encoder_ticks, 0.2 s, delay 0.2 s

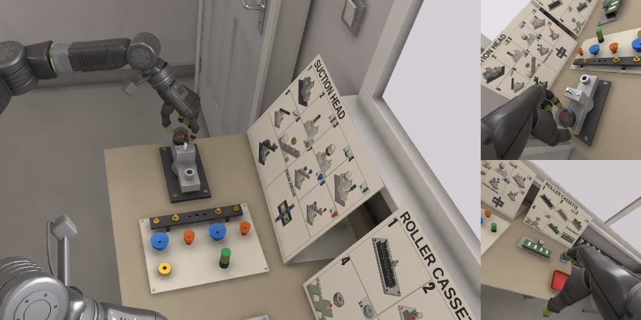R joints 121 30 -56 90 -107 114 -128, 524 -150 293, 0 0 -100, 100 0 0, 96, tips 15 -12 123, 21 106 124, 4 106 125, -13 107 122, -28 104 102. L joints 125 70 -101 74 108 -68 -22, 573 468 91, -1 0 -100, -91 42 1, 29, tips 16 -17 124, 15 -77 125, 6 -45 63, -10 -42 56, -22 -42 51. Torso joints 156. Base. Camera 567 -392 954, 13 66 -74, 99 -7 11
3426,2390,1413,3071,835,3348,587,96,15,-12,123,21,106,124,4,106,125,-13,107,122,-28,104,102,3473,2845,895,2895,3272,1272,1803,29,16,-17,124,15,-77,125,6,-45,63,-10,-42,56,-22,-42,51,156,0,0,2048

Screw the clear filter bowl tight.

3428,2390,1413,3069,834,3348,586,96,15,-12,123,21,106,124,4,106,125,-13,107,122,-28,104,102,3542,2850,827,3073,2922,1237,2500,28,15,-17,124,15,-76,125,6,-44,74,-10,-41,61,-21,-39,59,156,0,0,2048
